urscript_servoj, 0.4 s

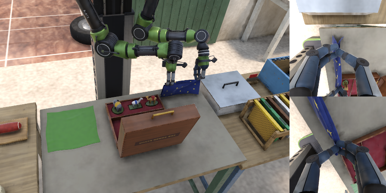R joints -58 19 86 30 -108 82, 319 220 111, 19 -1 -98, 94 -28 19, 0, tips 0 -5 142, 12 5 144, -12 5 144. L joints 50 -20 126 35 -80 125, 320 404 110, 5 0 -100, 99 -11 5, 0, tips 0 3 141, 12 -7 144, -12 -6 145. Torso joints 716. Base. Camera 1184 -293 985, -65 28 -71, 32 94 9
servoj([-1.0149, 0.3253, 1.4969, 0.5298, -1.8831, 1.4289]) # right
rq_move(255) # right
set_thumb([0.000, -0.005, 0.142]) # right
set_index([0.012, 0.005, 0.144]) # right
set_middle([-0.012, 0.005, 0.144]) # right
servoj([0.8776, -0.3529, 2.1985, 0.6107, -1.3986, 2.1871]) # left
rq_move(255) # left
set_thumb([0.000, 0.003, 0.141]) # left
set_index([0.012, -0.007, 0.144]) # left
set_middle([-0.012, -0.006, 0.145]) # left
set_torso([0.716])
set_base([0.000, 0.000, 0.0000])

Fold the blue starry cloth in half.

servoj([-0.9252, 0.4053, 1.3279, 0.5308, -1.8572, 1.3120]) # right
set_thumb([0.000, 0.010, 0.134]) # right
set_index([0.012, -0.006, 0.139]) # right
set_middle([-0.012, -0.006, 0.139]) # right
servoj([0.7034, -0.2340, 2.0728, 0.4836, -1.3537, 2.3424]) # left
set_thumb([0.000, -0.010, 0.134]) # left
set_index([0.012, 0.006, 0.138]) # left
set_middle([-0.012, 0.007, 0.139]) # left
set_base([0.000, 0.000, 0.0001])
